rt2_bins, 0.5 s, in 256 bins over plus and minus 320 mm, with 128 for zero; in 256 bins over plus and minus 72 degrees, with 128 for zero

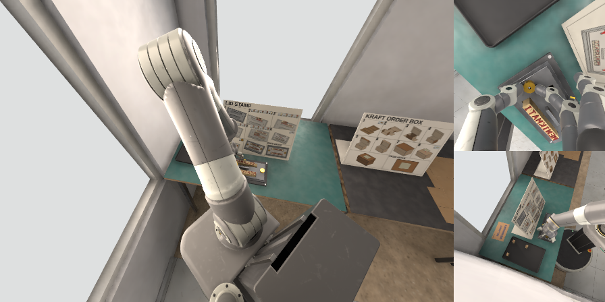R 353 -213 49, 0 0 -100, -1 -100 0, 21, tips 0 -24 175, 30 95 177, 0 21 178, -30 95 176. Base. Head -42 54. Camera -6 107 828, 43 -40 -81, -68 -74 0

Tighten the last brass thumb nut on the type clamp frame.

0 128 128 128 128 128 198 200 128 126 128 128 138 122 128 131 128 128 137 123 128 128 128 128 128
